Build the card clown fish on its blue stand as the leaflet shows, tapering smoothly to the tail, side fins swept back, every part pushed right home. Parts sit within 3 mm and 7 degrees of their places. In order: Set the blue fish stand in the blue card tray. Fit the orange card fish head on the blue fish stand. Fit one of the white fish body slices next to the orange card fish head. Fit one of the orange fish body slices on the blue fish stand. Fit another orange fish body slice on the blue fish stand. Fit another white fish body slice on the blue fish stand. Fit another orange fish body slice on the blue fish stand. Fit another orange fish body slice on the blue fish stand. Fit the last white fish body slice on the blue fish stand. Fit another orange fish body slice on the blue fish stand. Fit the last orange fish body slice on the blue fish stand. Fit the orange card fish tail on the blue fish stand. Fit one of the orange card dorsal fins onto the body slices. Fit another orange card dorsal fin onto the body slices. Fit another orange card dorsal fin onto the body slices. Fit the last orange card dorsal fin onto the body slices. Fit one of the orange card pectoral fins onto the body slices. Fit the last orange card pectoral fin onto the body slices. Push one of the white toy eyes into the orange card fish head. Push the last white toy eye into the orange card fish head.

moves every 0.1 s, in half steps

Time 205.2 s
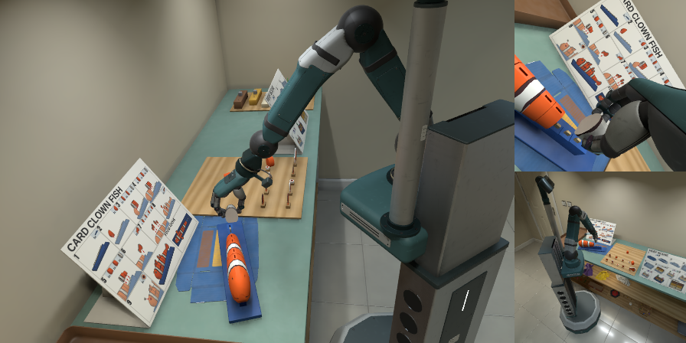C531 R467663468498599512401500487029t516525624i524570625m506568625e554545468

hold
hold
R496512491501496498500
R492526480504490497500
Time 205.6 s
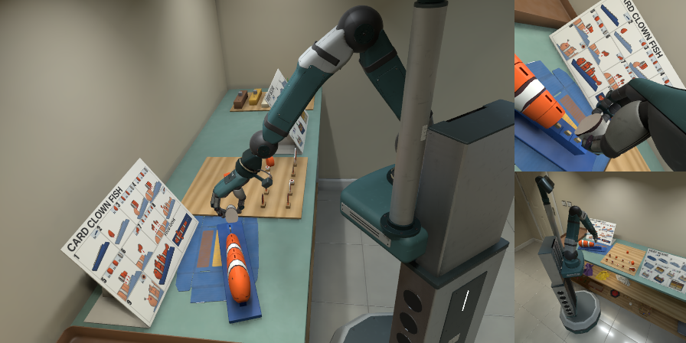C531 R466664467499599512401500486029t516525624i524570625m506568625e553545467

R491542478503490499500
R494552481503494499500
R500546487500496500500
R502532492
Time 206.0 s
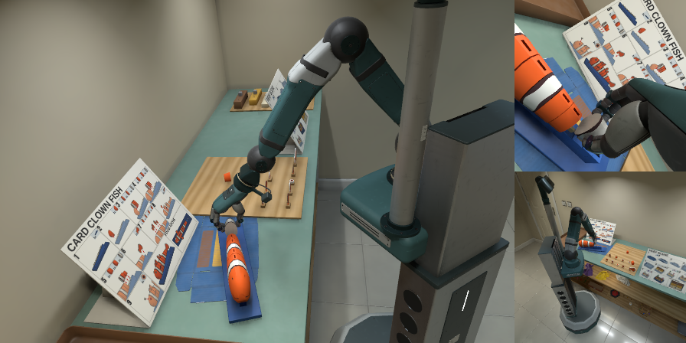C531 R465674464499599514402502481029t516525624i524570625m506568625e546550466

R502516496
R501506498
hold
hold
hold
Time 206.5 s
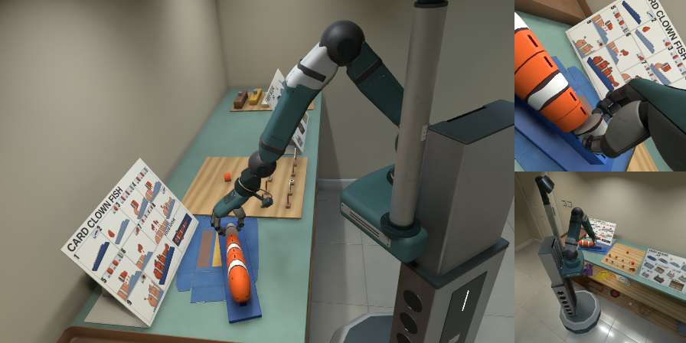C531 R465676463499599514402501480029t516525624i524570625m506568625e544551466

R499502497
R499506493499500497500
R497508492
R498508495
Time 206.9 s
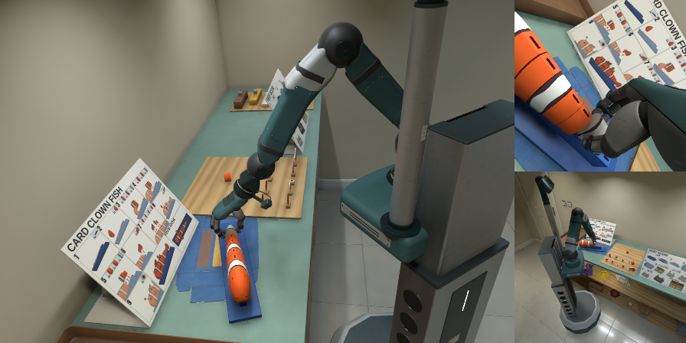C531 R465678462500599513402502480029t516525624i524570625m506568625e543552465

R499510497
R499512497
R498512499
R497510501500500500500
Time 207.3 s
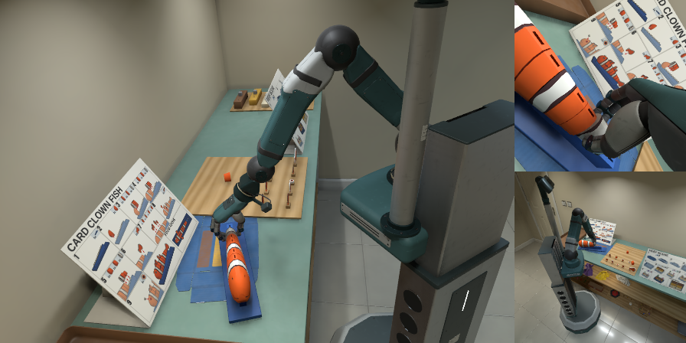C531 R465680461500599513402503480029t516524624i524570625m506568625e541553465

R500510500
R500512500
R500510500
hold
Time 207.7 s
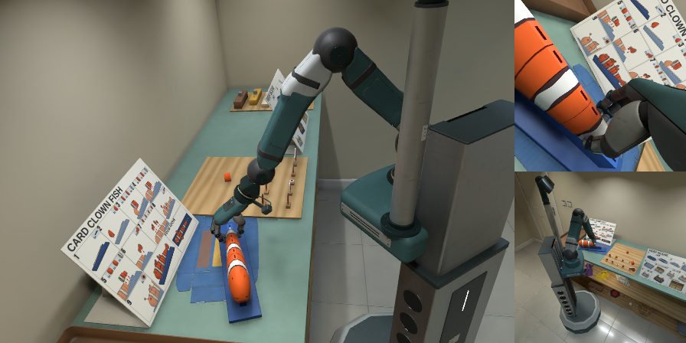C531 R465682461500599513402502480029t516524624i524570625m506567625e540554465

R500500500
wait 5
Rt500508498i499496499m500497499
Rt500501500i500499500m500499500
Rt500498500i500502500m500502500
Rt500496500i500504500m500504500
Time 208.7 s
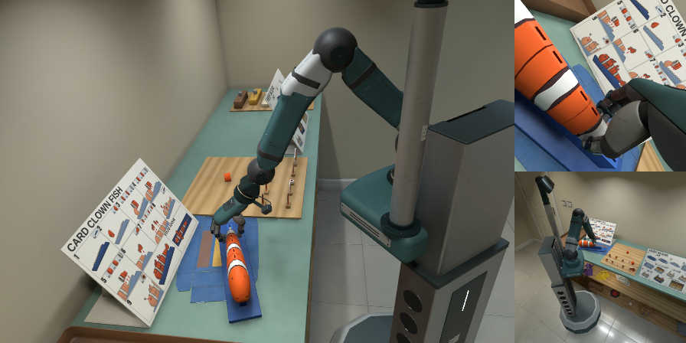C531 R465681461500599513402503480032t515522625i524570625m506568625e540554465

Rt500491500i500510500m500511500
Rt500480499i500521500m500522500
Rt500476500i500523501m500524501
Rt500481500i500517500m500519500
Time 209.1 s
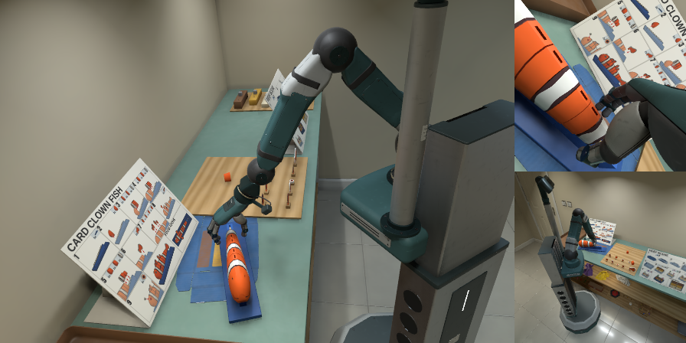C531 R465682461500599513402503480071t515504625i524591626m506589626e540554465

hold
hold
Ri500501500
Ri500501500m500501500
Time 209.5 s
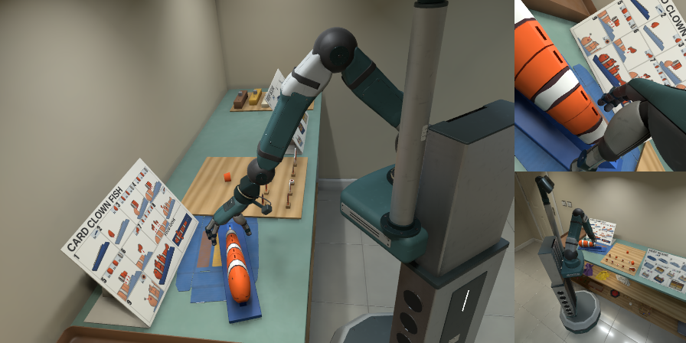C531 R465682461500599513402503480090t515494625i524599625m506599625e540554465

R500488500
R501466498
R507452517498506499500
R515454555496518500500
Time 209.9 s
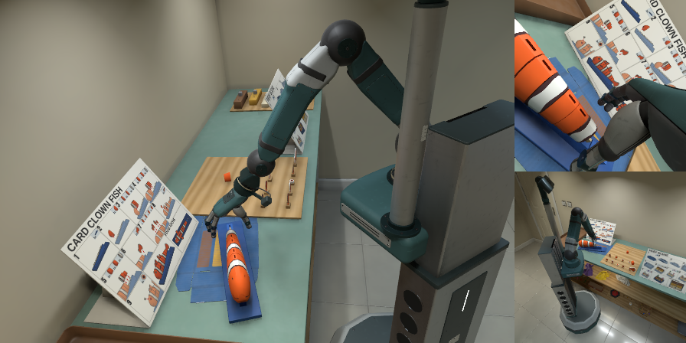C531 R466674464500599512401502484090t515494625i524599625m506599626e545551466

R520468589495528502500
R524490611493534501500
R525504623493538501500
R525512632493540501500
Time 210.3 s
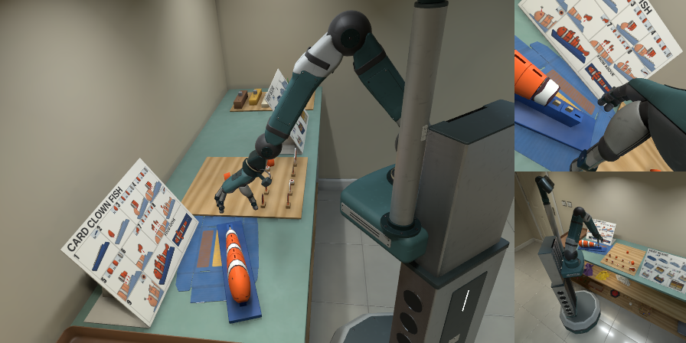C531 R471672487502600506400501510090t515494625i524599625m506599626e550548474

R527512633492542503500
R530512630494540504500
R533510629494540504500
R533510629494540504500
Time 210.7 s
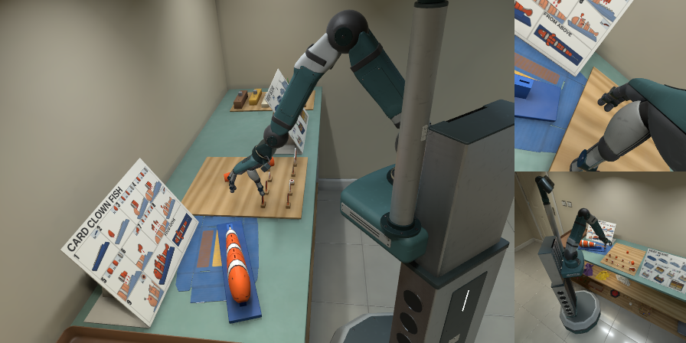C531 R477675513500600500408501539090t515494625i524599625m506599626e551549484

R532510631494540504500
R533506633496540504500
R535504634496538504500
R537506631496538504500
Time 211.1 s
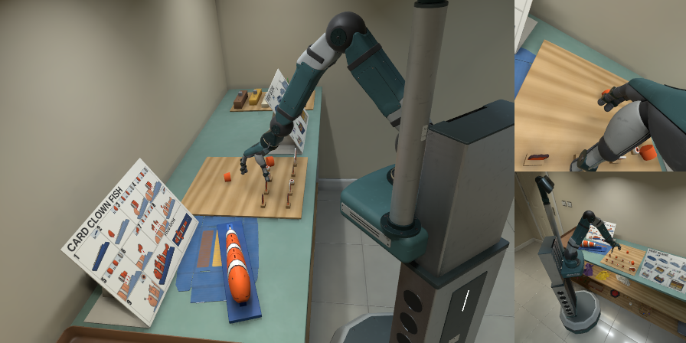C531 R484676540496600495423500564090t515494625i524599625m506599626e552552495

R536510628495536506500
R535512630496536507500
R535512630496534507500
R536510628496532507500
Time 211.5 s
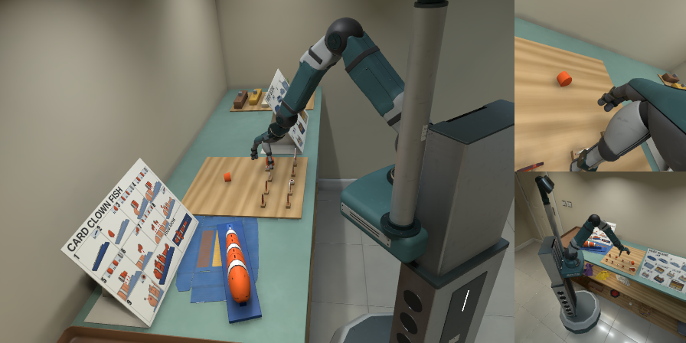C531 R490678566490599493443500582090t515494625i524599625m506599626e554557507

R535510621496530507500
R532512608497528505500
R529516589497522505500
R521522565500516504500
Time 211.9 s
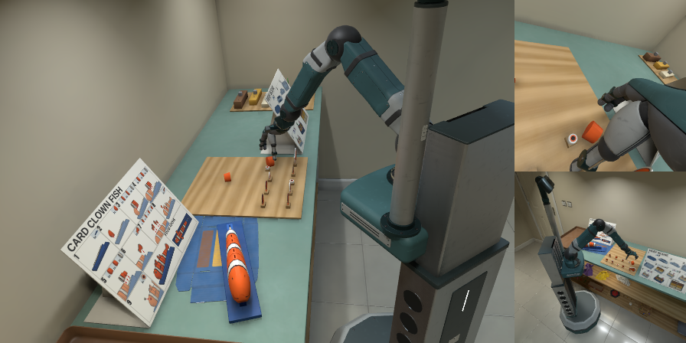C531 R496681586485599492459501591090t515494625i524599625m506599626e555564518

R513520540501508503500
R506510519
hold
hold
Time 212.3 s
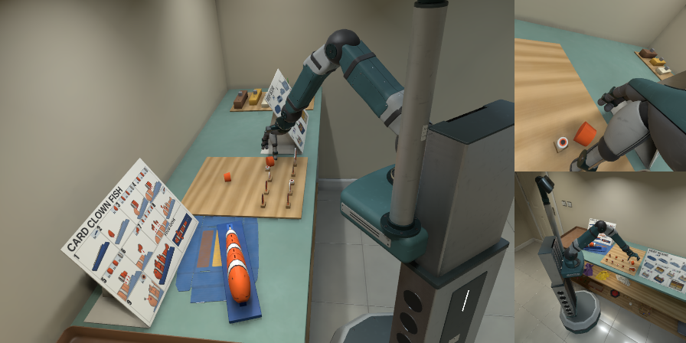C531 R497683590484598493461500592090t515494625i524599625m506599626e555567521

hold
R499512506t500510500i500489500m500490500
R496524512t500511500i500488500m500489500
R497534510t500510500i500489500m500489500
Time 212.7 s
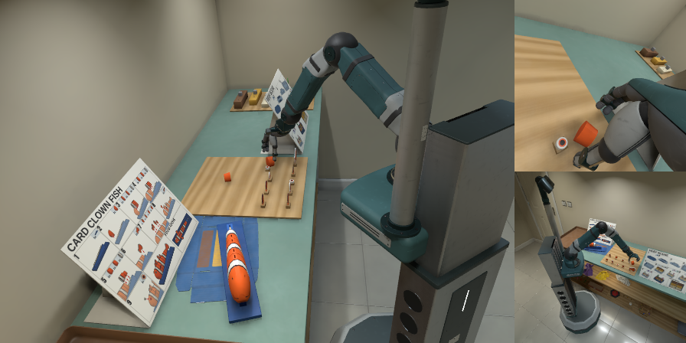C531 R497687592484598493461500592071t516503625i524589625m506590626e555569522

R500538504t500509500i500489500m500488500
R502534501t500510500i500490500m500489500
R502526501t500509500i500496500m500495500
R502514501t500500499i500499500m500498500
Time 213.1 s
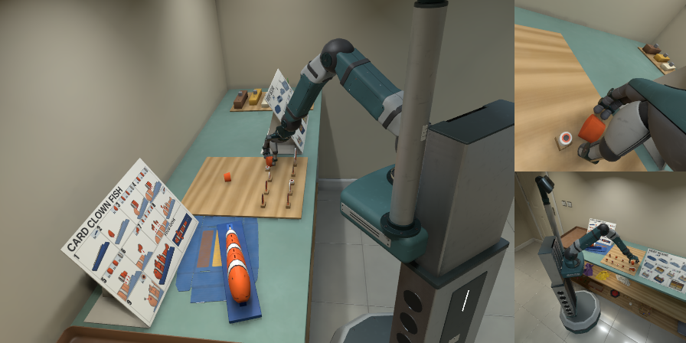C531 R497693592484599493461500592051t516514625i524580626m506579626e553574525

R500504500500500500500t500509499i500493499m500493498
Rt500501500i500498500m500498500
Rt500512499i500494500m500494499
Rt500499500i500502500m500503500
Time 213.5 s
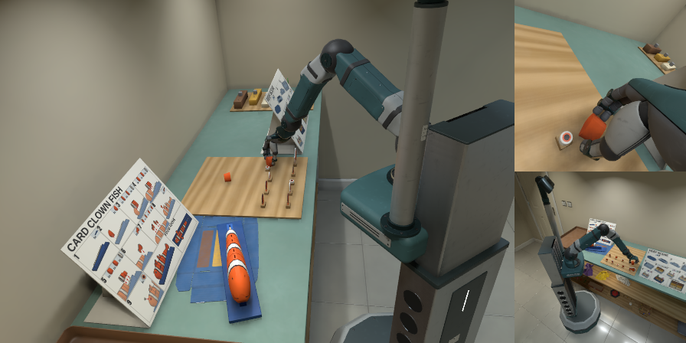C531 R497694592484599493461500592039t516520624i524574625m506574625e553574525

hold
Rt500503500i500495500m500496501
Rt500504500i500495500m500496500
Ri500495500m500495500
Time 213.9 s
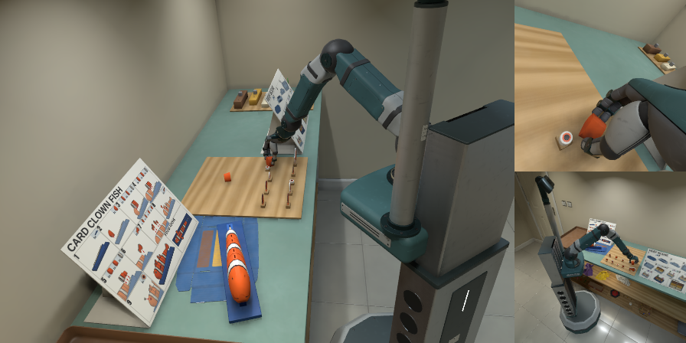C531 R497693592484599493461500592035t516522624i524571625m506573625e553574525

Rt500504500i500495500m500495500
hold
Rt499504500i500495500m500495500
Rt499504500i500495500m500495500
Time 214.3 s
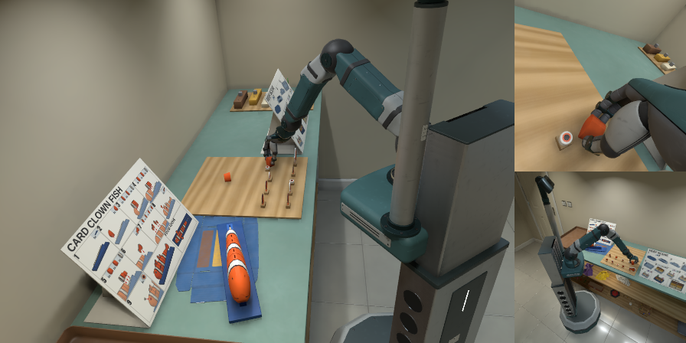C531 R497693592484599493461500592028t515524624i524567626m506568625e553574525

Rt500499500i500499500m500499500
Rt501503499i500499499
hold
Rt500505499i500498499m500498499
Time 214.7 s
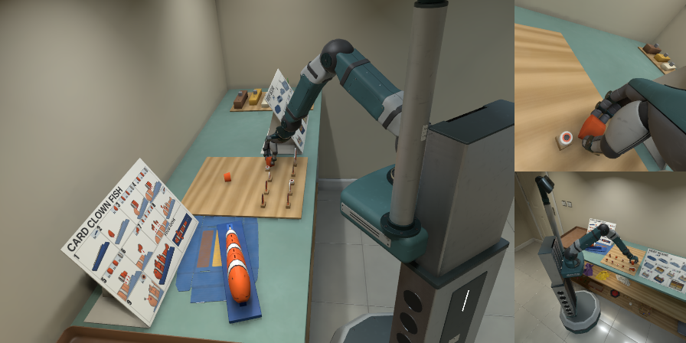C531 R497693592484599493461500592027t516525624i524567625m506568625e553574525

hold
R500500500501496498500
R499502502503492495500
R497502501505486491500
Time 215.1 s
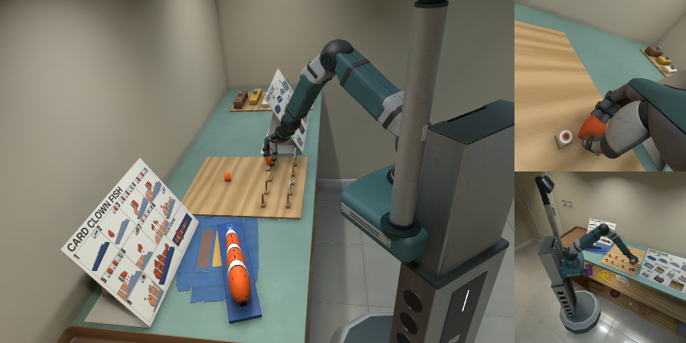C531 R497694592487599494457500590027t515525624i524566625m507567625e553575525

R496502498507478486500
R497502496511472483500
R496502498511472483500
R496504498510474485500
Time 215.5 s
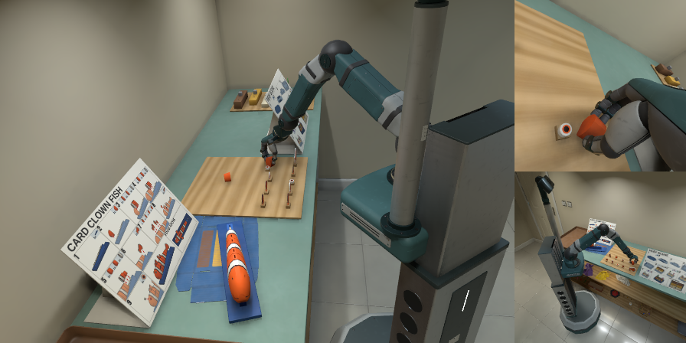C531 R497694592500600500440500580027t515525624i524567625m507567625e552575525

R496504498512476486500
R498504499510478489500
R498504499508484493500
R499504497504490496500
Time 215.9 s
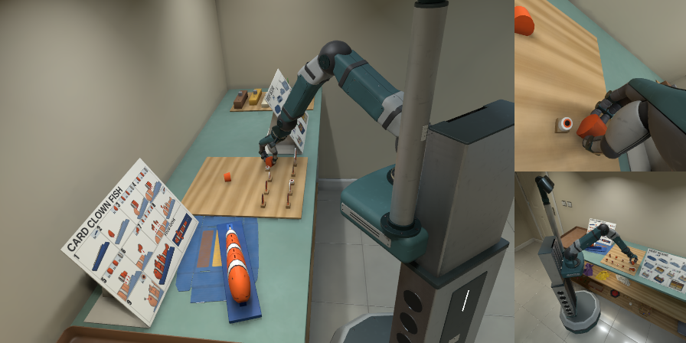C531 R496694592507600507430500571027t515525624i524567625m507567625e551575524

hold
hold
R500502500t502504500i499497500
hold
R499490497t502508499i499495500m500497500
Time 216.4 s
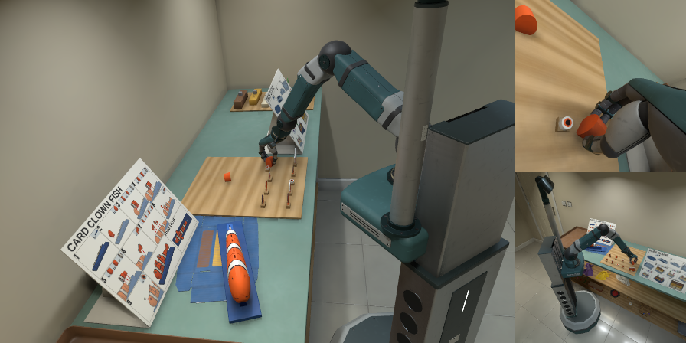C531 R496694592507599508429500570027t515524624i524567625m507567625e551575524

R497466492500498500500t502513497i499493498m500495498
R491448469500494500500
R482444430500490500500t501510498m500496499
R472454401500484500500i499494499
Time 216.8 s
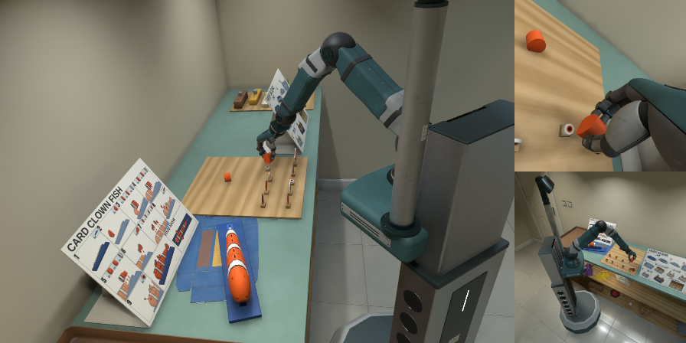C531 R494685585507599508426500567026t516525624i524567625m507566625e552567518

R468470383500480500500t501511498i499493499
R469482376499478497500t501513497m499495498
R469486376499476497500t501514497i499492498
R467486375498476499500
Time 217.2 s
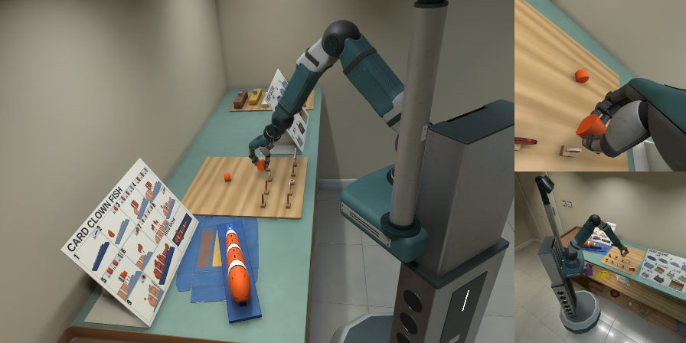C531 R488680559506599510416500554025t516526624i524567626m506566625e551558506

R464484372498476499500
R463482369500474500500
R463482369500474500500
R465484370498472499500
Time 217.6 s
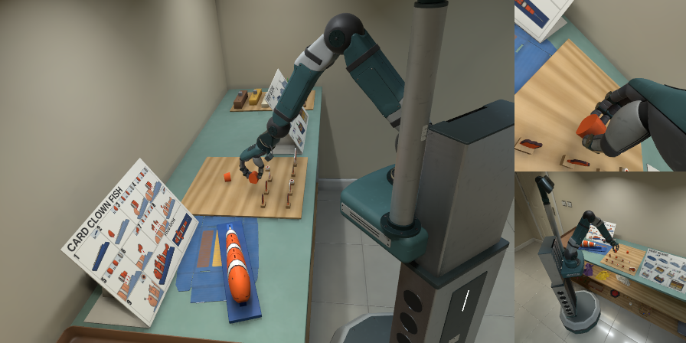C531 R480676533504599511407500537025t516526625i524567626m506566625e551552493

R464486372498472499500
R464486372498472499500
R464484372500472500500
R465484370500470500500
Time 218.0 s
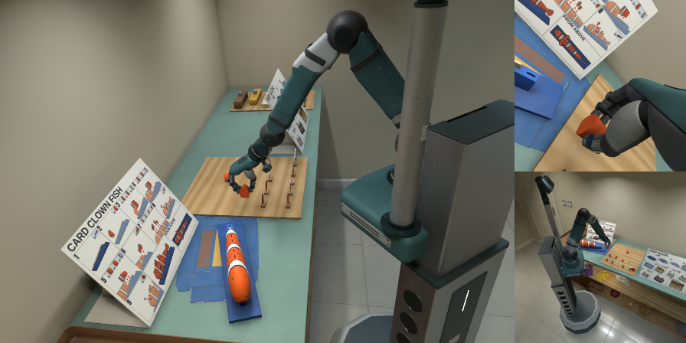C531 R473672507503599512401500517025t516526625i524567626m506566625e550549482

R469486367500470500500
R469486372498472499500
R469484384498474499500
R474486401500478500500
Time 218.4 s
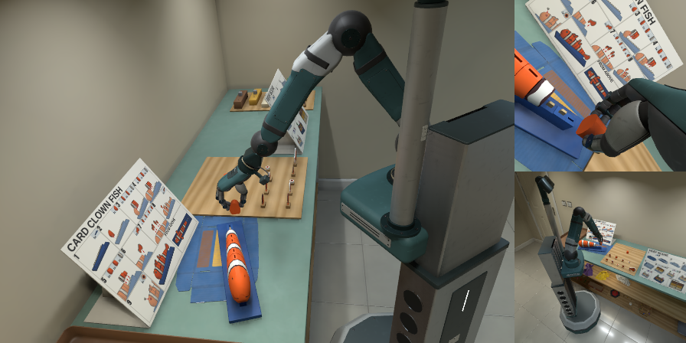C531 R466669482501599513400501496025t516526625i524567626m506566625e550548472

R480490425499484502500
R487494451497492501500
R494496477498496499500t500512497m500497499
Rt500509497i499494498
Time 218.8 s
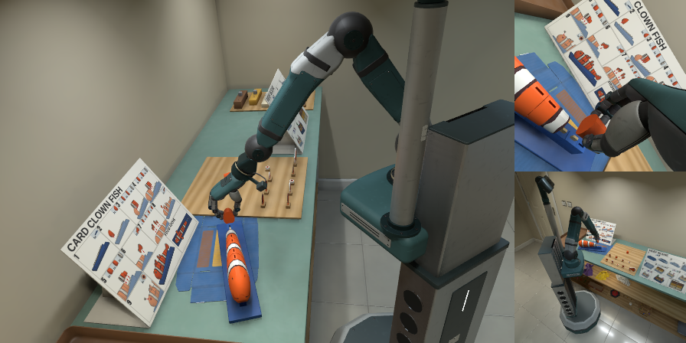C531 R463668471500599513401501488025t516526625i524567626m506566625e549548469

R500500496
Rt501510498
Rm500497499
R500502500
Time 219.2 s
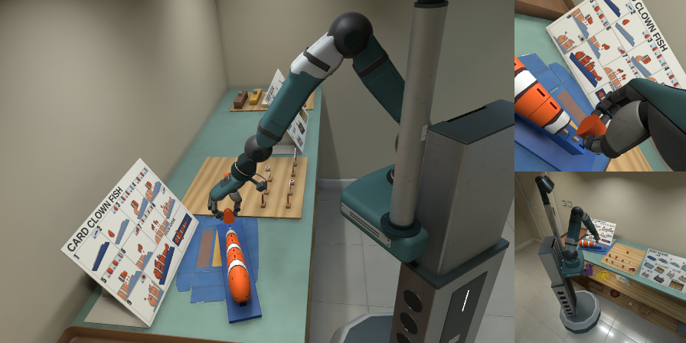C531 R463668471500599513401501488026t515525624i523566625m506566625e549548469

R501516498499502502500
R501532494498502504500
R501542494
R503540495499500502500
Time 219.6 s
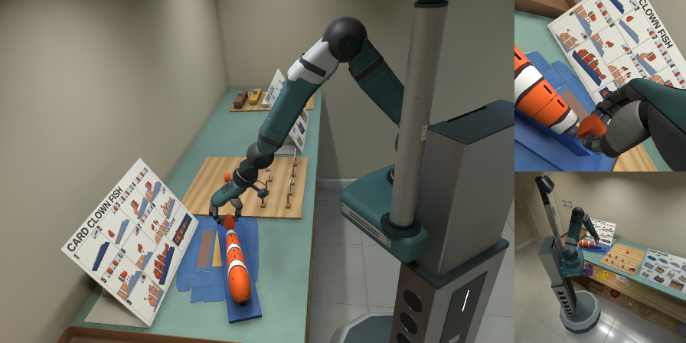C531 R463674470498599512401500488026t515525624i523567625m506566625e545550469

R502522496
R501506498
R500500500
hold
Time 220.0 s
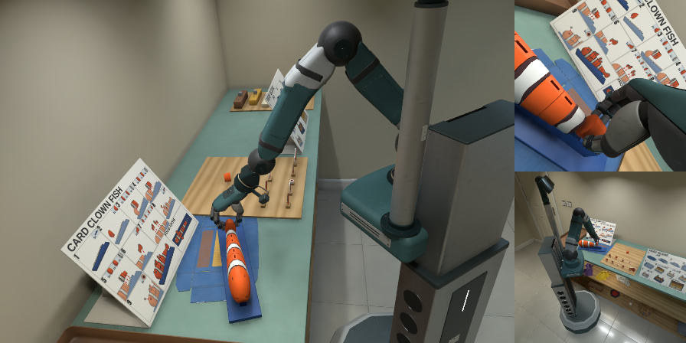C531 R464677469498599512401499488026t515525624i523567625m506566625e543552468

hold
hold
R501502498
R500504496
R501506494498500499500
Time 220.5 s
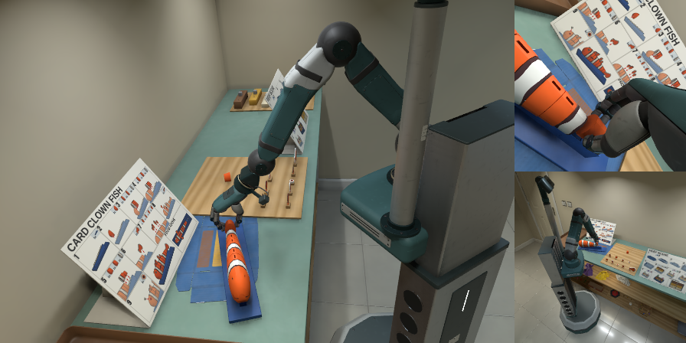C531 R463677469498599511401499488026t515525624i523567625m506566625e543552468

R501506494
R501508498
R500510500
R500512500
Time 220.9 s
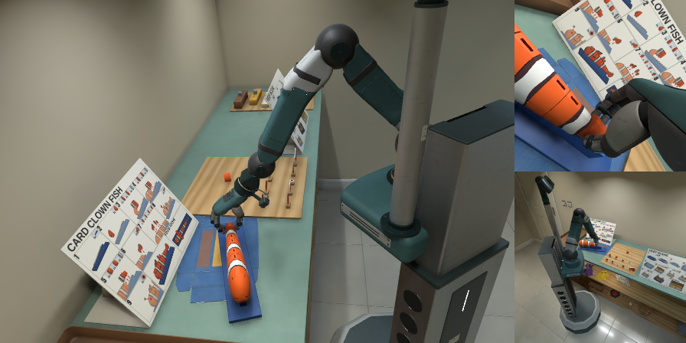C531 R464679468498599511401499488026t515525624i523567625m506566625e542553468

R500512500
R500512500
R501510503
R501506503
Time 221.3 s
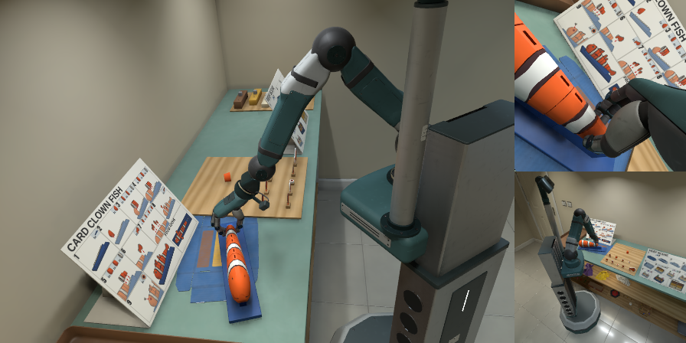C531 R464682468498599511401499488026t515525624i523567625m506566625e540555468

R500502500
Rt501512497
Rt501511498
Rt501509498i500495499m500498500
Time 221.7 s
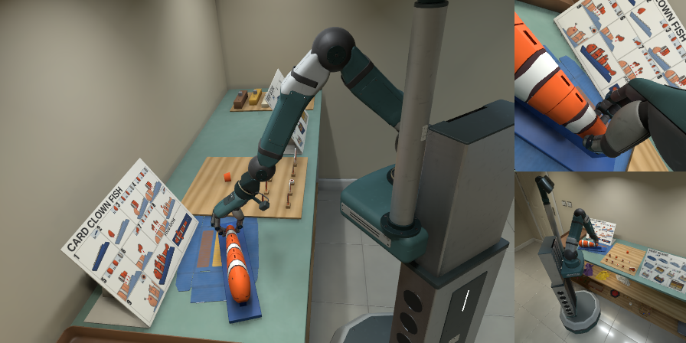C531 R464682468498599511401499488026t515525624i523567625m506566625e540555468

Rt500503500i500498500m500499500
Rt500499500i500501500m500501500
Rt500497500i500503500m500503500
Rt500495500i500504500m500505500
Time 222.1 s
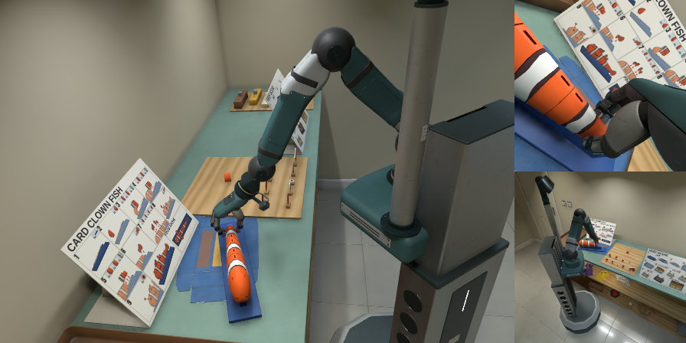C531 R464682468498599511401499488030t515523625i524569626m506568625e540555468

Rt500486500i500514500m500514500
Rt500477500i500524500m500521501
Rt500476500i500523500m500524500
Ri500516499m500518499
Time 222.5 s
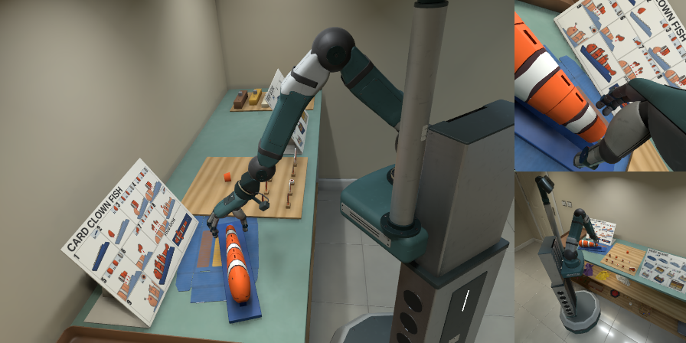C531 R464682468498599511401499488080t515499625i524594626m506593626e540555468

Ri500508499m500510499
hold
hold
R500498500
R500480500
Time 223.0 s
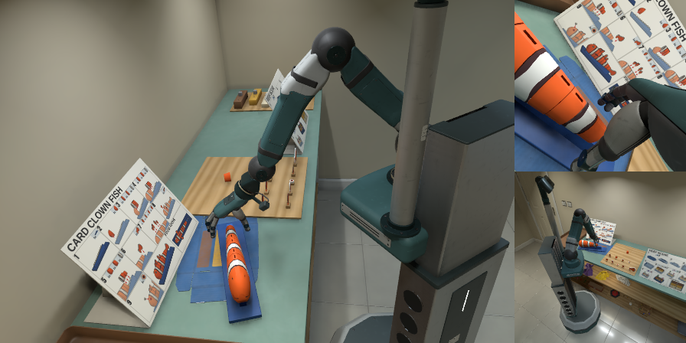C531 R463682468498599511401499488089t515494625i524599625m506599625e540555468

R500458504
R498456535495514502500
R494466573487532503500
R493488602483544507500
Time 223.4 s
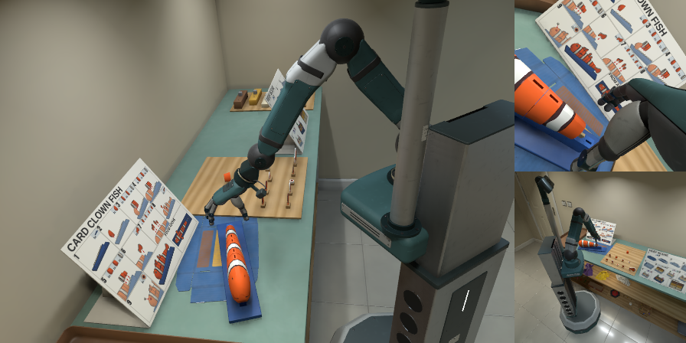C531 R463674476498600507400498500089t515494625i524599625m506599625e545551471

R494506618479552510500
R495514625478554511500
R494514627480554512500
R497516626480552512500
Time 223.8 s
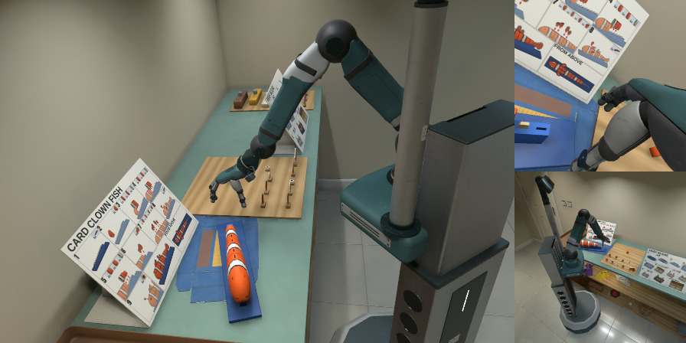C531 R461676500490599493408493539089t515494625i524599625m506599625e543554482

R496514623481550515500
R495514625480550517500
R496514628480550517500
R495514630482548518500
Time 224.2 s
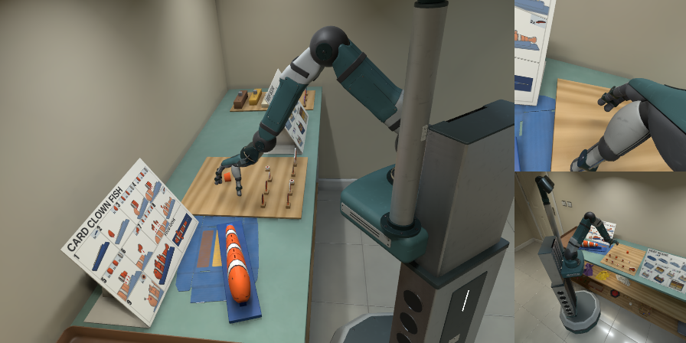C531 R459678526475596485430493571089t515494625i524599625m506599625e541559493

R495514630484546519500
R497516629484544519500
R501516626483544520500
R500516614486540520500
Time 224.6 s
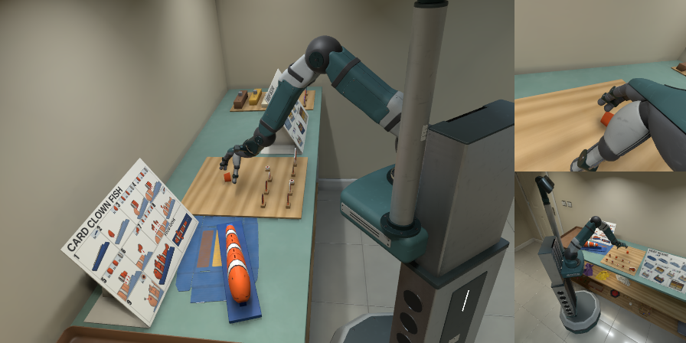C531 R457681552456588484458496591089t515495625i524599625m506599625e540568505

R499520603486534518500
R500524579491524513500
R502524553495516511500
R503516529497510505500
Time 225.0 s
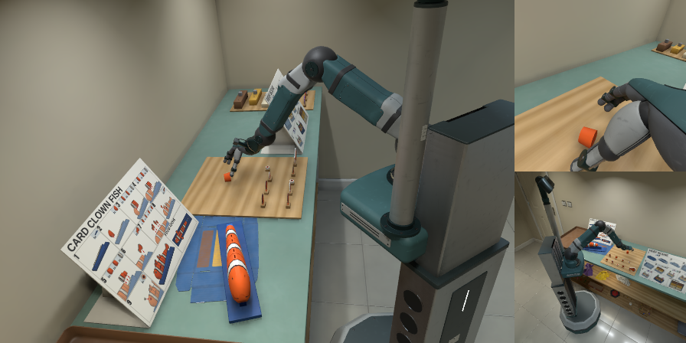C531 R456685569445582486477500597089t515495625i524599625m506599625e538576513

hold
hold
hold
R489514495501500503500t500502500i500495500m500496500
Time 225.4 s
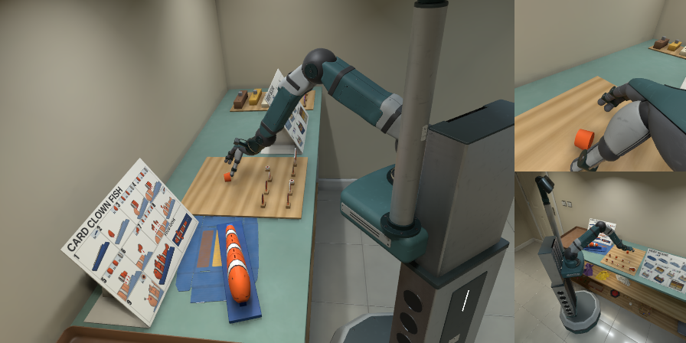C531 R457686570444582487478501598089t515495625i524599625m506599625e538577514

R479528489500498504500t500511500i500487500m500488500
R484536492i500487500m500488500
R495534497t500509499i500487500m500488500
R501520498t500509499i500488500m500488500
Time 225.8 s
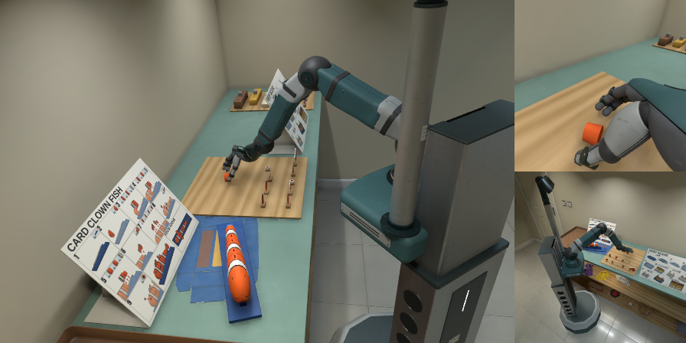C531 R454693569442581487477500597065t515506625i524585625m506586625e535583515

R501508498t500510500i500495500m500490500
Rt500510500i500495500m500495500
Rt500504500m500497500
Rt500503500m500499500
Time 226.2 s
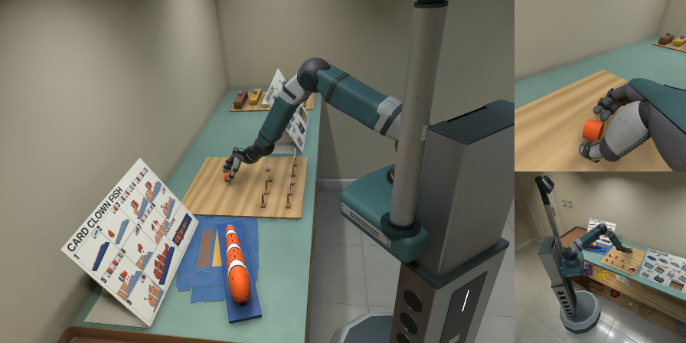C531 R454694569442581486477500597045t515516624i524576625m506576625e535583515

Rm500497500
Rt500504500i500496500m500495500
Rt500505500i500495500m500495500
Ri500495500m500495500
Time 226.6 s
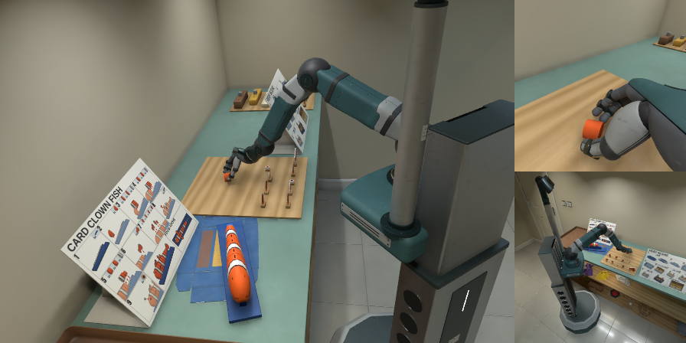C531 R454694569442581486477500597036t515520624i524572625m506571625e535583515

Rt500504500i500495500m500495500
Rt500504500i500495500m500495500
Rt500504500i500495500m500495500
Rt500505500i500495500m500495500
